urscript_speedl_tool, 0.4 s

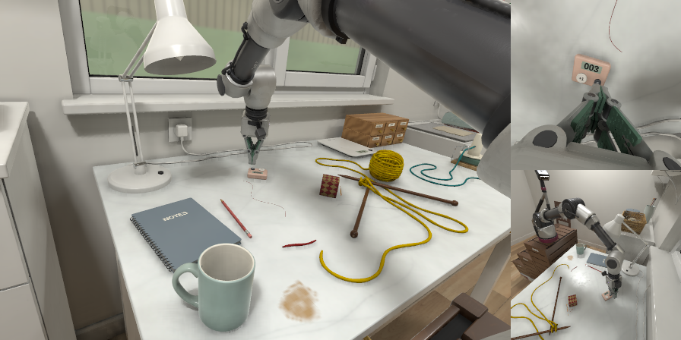R 20 309 852, 2 97 26, -100 0 8, 0. Camera 367, 3 39 92, 100 -9 0

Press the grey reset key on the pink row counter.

speedl(in_tool([0.009, 0.004, 0.040, 0.00, 0.00, 0.00]), a=5)
rq_move(254)
